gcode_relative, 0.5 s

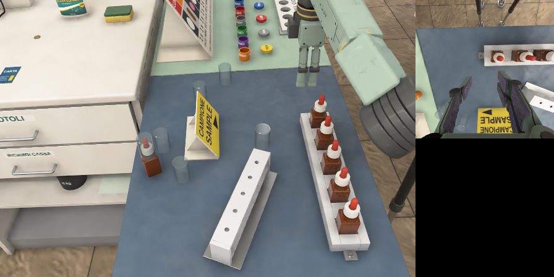R 504 -111 160, 0 0 -100, 4 100 0, 52. Base. Camera 697 639 715, 5 -70 -71, -100 1 -8

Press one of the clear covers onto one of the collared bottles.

G91 G1 X45.2 Y-46.3 Z-0.9 A-0.2 B-0.2 C20.6 S52.2
